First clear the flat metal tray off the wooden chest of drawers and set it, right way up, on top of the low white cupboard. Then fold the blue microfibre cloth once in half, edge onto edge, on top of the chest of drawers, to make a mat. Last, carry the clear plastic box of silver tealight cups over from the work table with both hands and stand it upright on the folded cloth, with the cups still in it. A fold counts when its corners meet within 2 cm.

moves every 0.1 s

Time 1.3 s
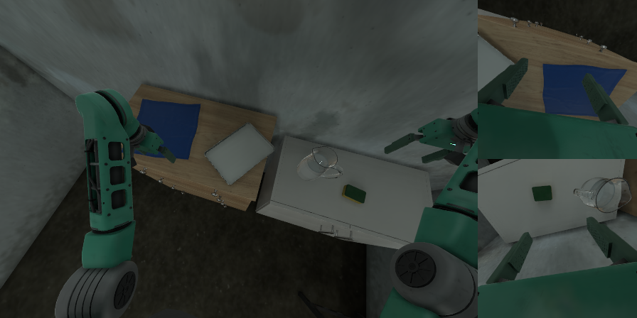C567 R637618301500600500405500530104e583576226 L429633308500600500405500530104e430601219 E517568

R500500500500500500460 L500500500500500500460
R496501500500498500460 L500500500500502500460
R490503501500494500460 L500501500500506500460
R478508502500486500500 L500503500500512500500e500504500
R465513503500478500460e491507497 L500505500500519500460e500509501
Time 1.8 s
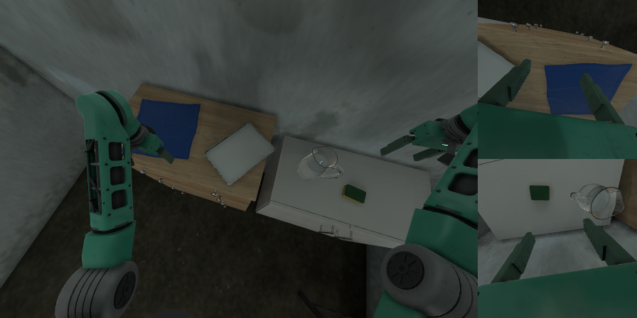C567 R631619301500600500401500516087e580577225 L429633308500600500409500542089e430601219 E517568

R456516503500473500460e476515492 L500505500500525500460e500506500
R452516504500471500460 L501505500500527500460e500501497
R449518503500469500460 L501507499500528500460e500500497
R449518504500468500467 L500507500500529500460e500503497
R451518504500469500500 L500506500500529500461e500503499
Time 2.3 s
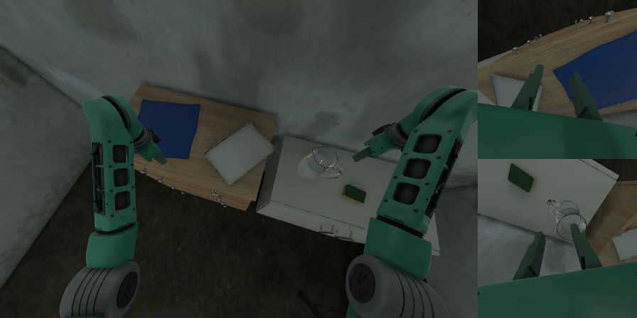C567 R606629303501600501407501463042e567585220 L430637308500600500440500580044e430603219 E517568

R450518504499469500500 L501506500500529500500e500503499
R450517504499469501500 L501506500500528500500
R450517504500468501500 L501506500500528500500
R450518504500469500500 L501506500500528500500e500502497
R449518504500469500500 L501506500501529500500e500502497
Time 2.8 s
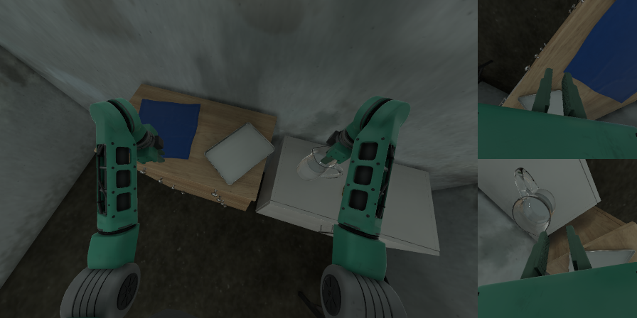C567 R579638306501600500442500419031e556591216 L430640308500600500488500599018e430603218 E517568

R450518504500469501500 L500506500500528500500e500501497
R451516504500469501500 L501506500500528500500e500501498
R451518504500469500500 L501507500500528500500e500503498
R449518504500468500500 L500506500500529500500e500503497
R450518503500469500500 L500506500500528500500e500501498
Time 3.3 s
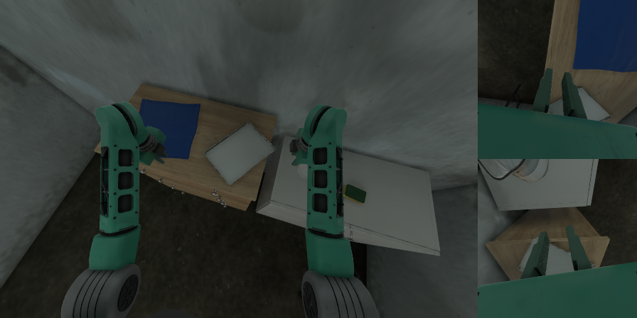C567 R553647308500600500495500400031e547594215 L430643308499600500538500592018e430604217 E517568

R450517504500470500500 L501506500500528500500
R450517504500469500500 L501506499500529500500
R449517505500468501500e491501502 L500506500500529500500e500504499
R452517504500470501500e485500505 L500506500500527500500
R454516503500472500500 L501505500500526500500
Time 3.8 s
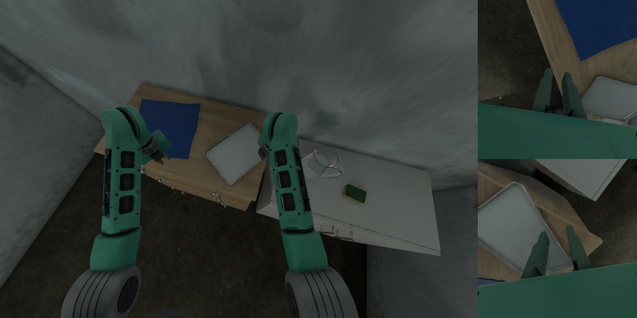C567 R528655310500600499548499412031e538595216 L431646308499600500578501562018e430605216 E517568

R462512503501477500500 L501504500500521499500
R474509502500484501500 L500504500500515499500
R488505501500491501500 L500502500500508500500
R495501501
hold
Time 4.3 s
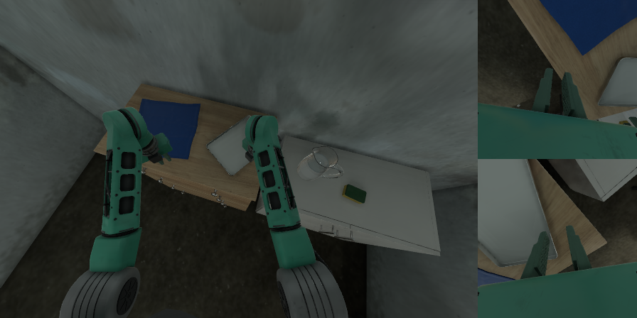C567 R518659311500600500566500425031e534595218 L431647308500600500589500546018e430604216 E517568

hold
hold
R501503502
R501507504500501500500
R501514506500502500500
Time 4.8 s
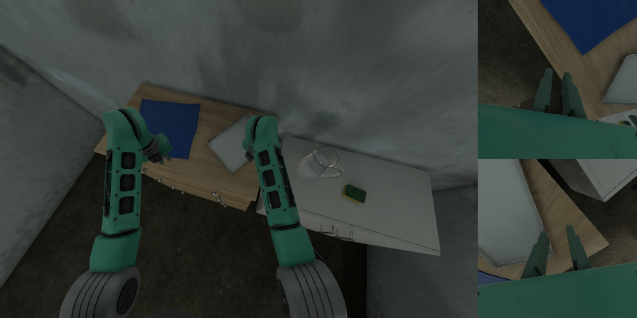C567 R518661312500600500565500424031e534595219 L431647308500600500589500546018e430604216 E517568

R502519508500503500500
R502522507
R501519505
R500516502
R500514500
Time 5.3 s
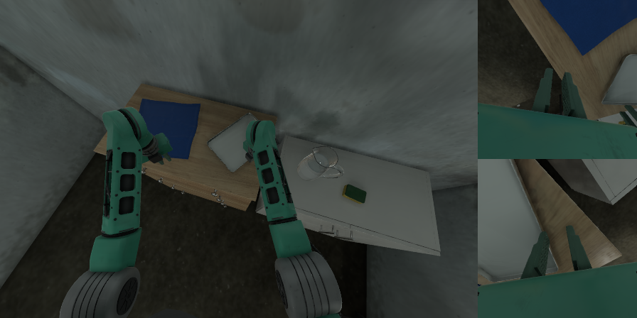C567 R519670315500600500563500423031e534597222 L431647308500600500589500546018e430604216 E517568

R500510500
R501510498
R501510498
L500500500
R501510497499501499500
hold
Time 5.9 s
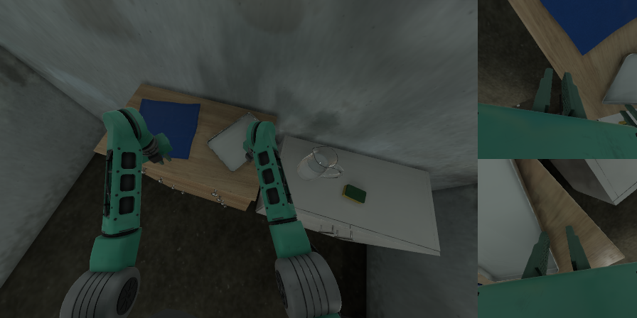C567 R519670315499600501563502422030e534598222 L431647308500600500589500546018e430604216 E517568

hold
R501502497
R501494499
R503488509498500498500
R505483520
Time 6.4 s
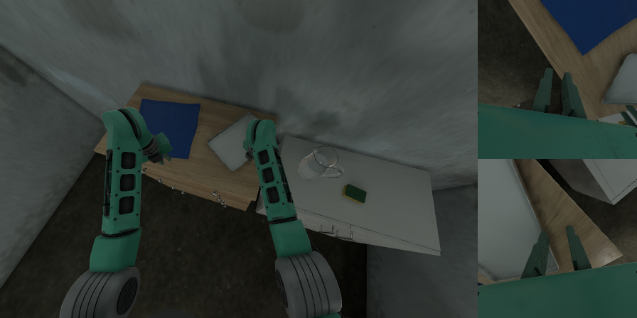C567 R519668316500600500563500422031e534596224 L431647308500600500589500546018e430604216 E517568

R506487525499499499500
R505495519
R503500510
hold
hold
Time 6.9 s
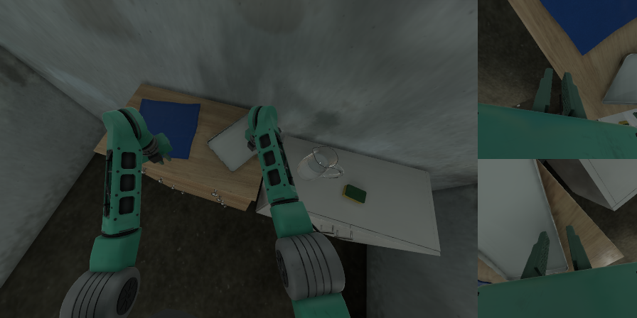C567 R521665324501600498564498423031e534590232 L431647308500600500589500546018e430604216 E517568

hold
R500504504501499500500
R500509506502499501500
R500514504
R500516501
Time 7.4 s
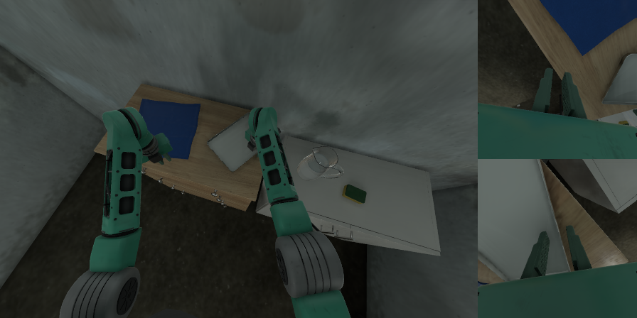C567 R521668326500600500564500423031e534591233 L431647308500600500589500546018e430604216 E517568

R500514500
R500510501
R500505501
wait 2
R500503499500500500469
R500504499
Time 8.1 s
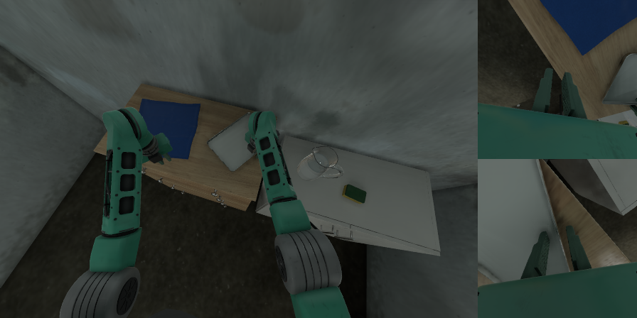C567 R521673326500600501564501423031e534592234 L431647308500600500589500546018e430604216 E517568

R501505499
R501507499
hold
R501505497499500499500
hold
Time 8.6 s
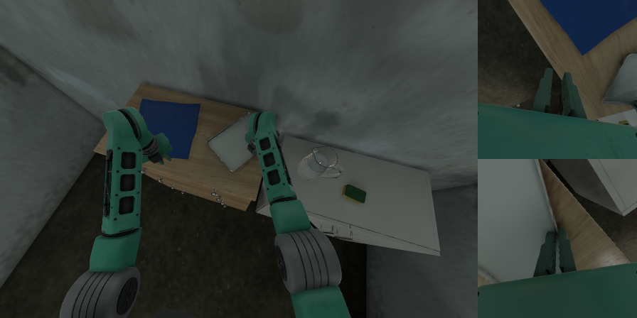C567 R522674326500600500564500423004e534592234 L431647308500600500589500546018e430604216 E517568

hold
R500502499
hold
hold
R501497498498499498500
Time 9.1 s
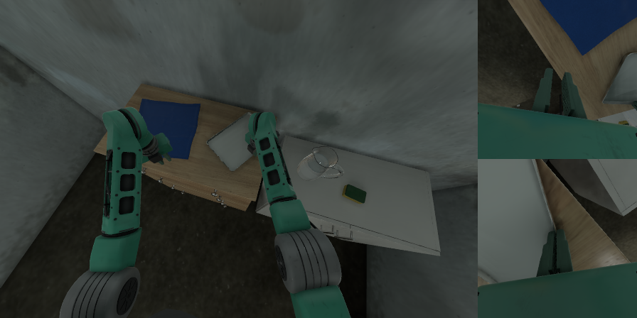C567 R522674326500600500564500423002e534592234 L431647308500600500589500546018e430604216 E517568

R502492497496499496500
R504481496492498492500
R506471494489497489500
R508462493488495488500
R510457491488494488500
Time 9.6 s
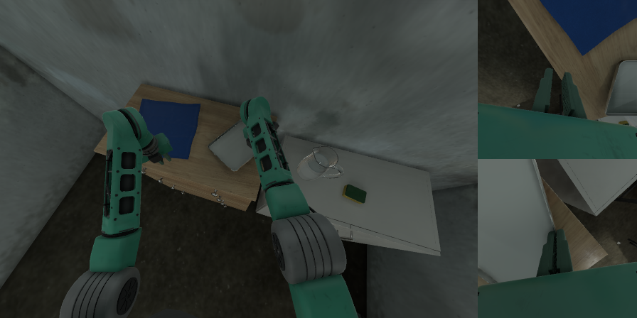C567 R525661323516597484567477429002e531580241 L431647308500600500589500546018e430604216 E517568

R510453491491492490500
R510452491493491492500
R512453489493490492500
R514453488493490492500
R518456486494491493500
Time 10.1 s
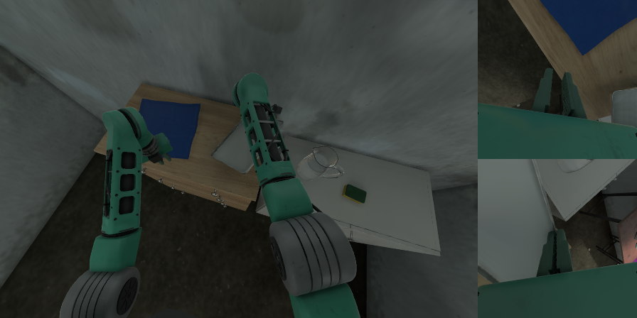C567 R531638317534591476573458446002e528571241 L431647308500600500589500546018e430604216 E517568

R524463481495492494500
R533472475496494495500
R539481471497495496500
R544489468498496498500
R546493467499497499500
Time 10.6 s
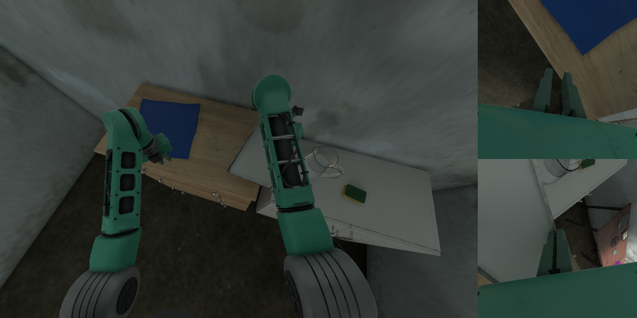C567 R549627303542587476575451456002e534575227 L431647308500600500589500546018e430604216 E517568

R548495466499498499500
R547496467499498498500
R547495467
R546495467500498499500
R547495466500498499500
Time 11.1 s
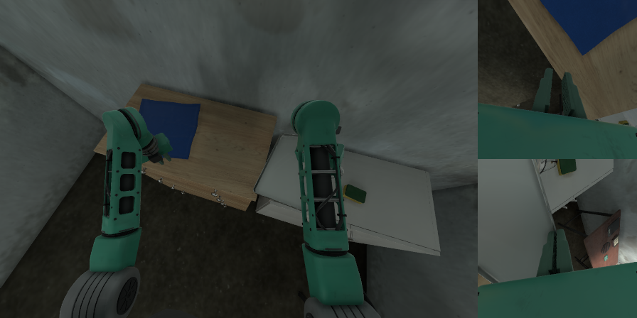C567 R573626286545586477576449459002e542582208 L431647308500600500589500546018e430604216 E517568

R547496466499498499500
R547495466499498499500
R547495467500497499500
R547495466500497498500
R547495466
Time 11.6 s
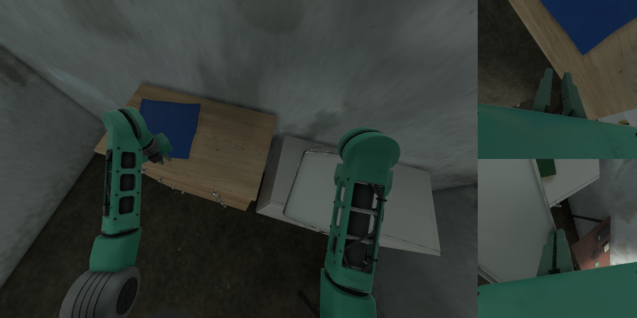C567 R597624268548585478577447463002e547594194 L431647308500600500589500546018e430604216 E517568

R546495467499498499500
R546495467499498499500
R546496467500498499500
R547496467500498499500
R546496467500497499500
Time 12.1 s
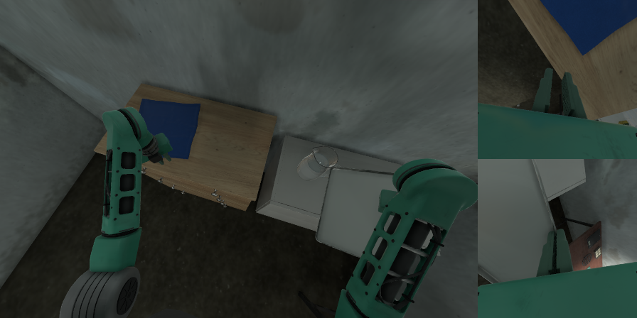C567 R621622250550584479577446467002e549599184 L431647308500600500589500546018e430604216 E517568

R546496467499497498500
R545496467
R546496467500498499500
R546495467500497499500
R546496466500497499500
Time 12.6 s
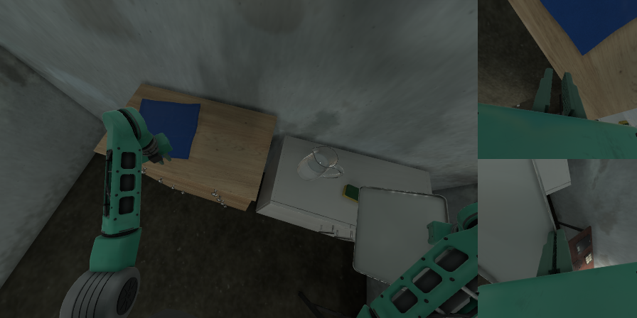C567 R645621233553583481578444471002e550602180 L431647308500600500589500546018e430604216 E517568

R545496467500497499500
R546496468500497499500
R544496469499498498500
R541496471499498499500
R531497478500498499500
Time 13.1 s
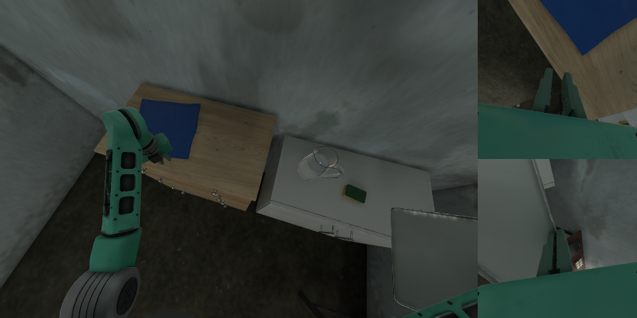C567 R667619216555582482578442475002e557602181 L431647308500600500589500546018e430604216 E517568

R519497487
R508500494
hold
hold
hold
B502499500
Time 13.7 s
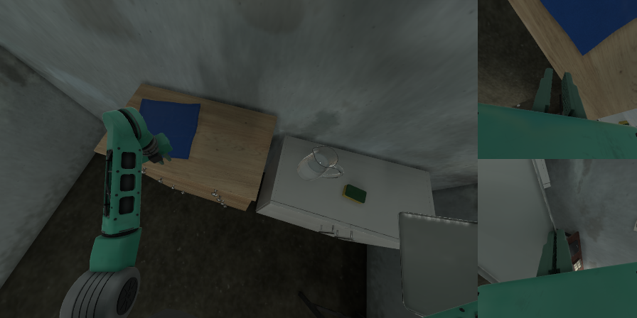C567 R670619214556581483577441475002e559603181 L431647308500600500589500546018e430604216 E517568

R500499500500500501500 B510496500
B521492500
B532488500
B541484500
B549481500
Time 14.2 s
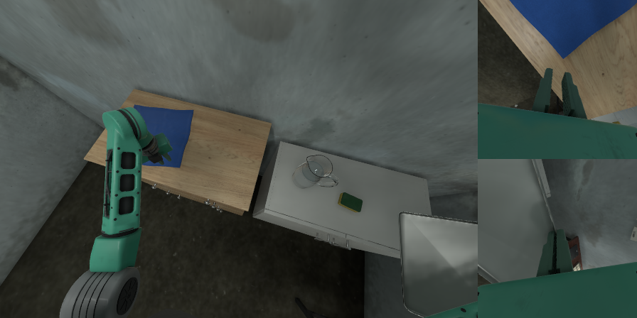C567 R670619214556581483578442476002e557602179 L431647308500600500589500546018e428604214 E517568

B555479500
B560478500
B562477500
B561476500
B559477500
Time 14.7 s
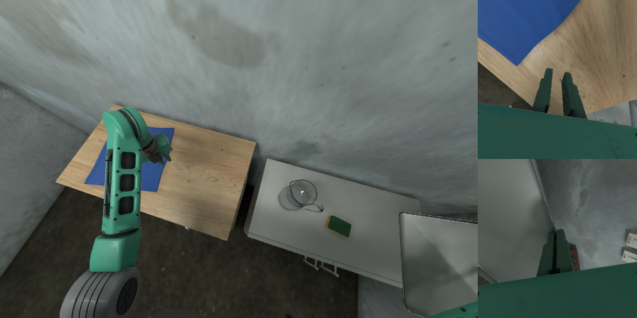C567 R670619214556581483578442475002e557602178 L431647308500600500589500546018e428604213 E517568

B555479499
B550481499
B542484500
B532488500
B521492500
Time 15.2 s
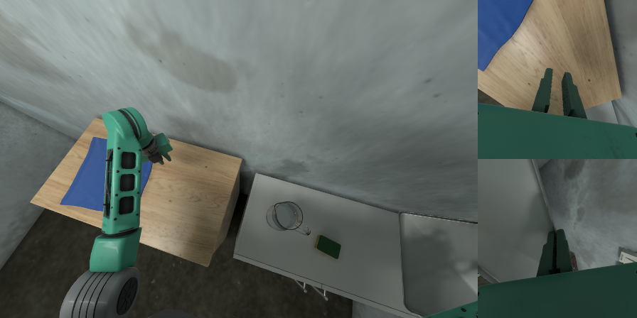C567 R670619214556581483578442475002e558602180 L431647308500600500589500546018e429604215 E517568

B511496500
hold
hold
hold
hold
